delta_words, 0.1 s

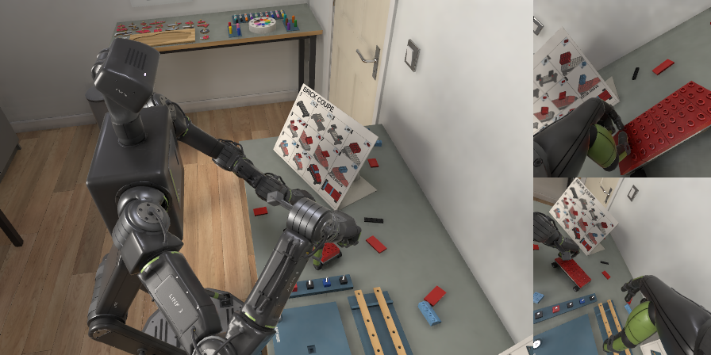R 108 736 563, 0 100 1, 67 -1 74, 81, tips 15 -5 124, 22 100 126, 6 81 122, -10 40 66, -22 39 59. L 74 1003 884, 7 100 1, -84 6 -54, 0, tips 18 -38 107, 19 -57 109, 6 -44 75, -10 -40 66, -21 -39 60. Base. Camera 1061, -3 68 74, 100 5 0

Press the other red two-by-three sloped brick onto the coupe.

R right 0 close 10t500493499i494506498m500462456r500500500l501500500 L down 4 away 1 tipaway 0 open 1t499503501i499499500m500500500r500500500l501500500 B500500500
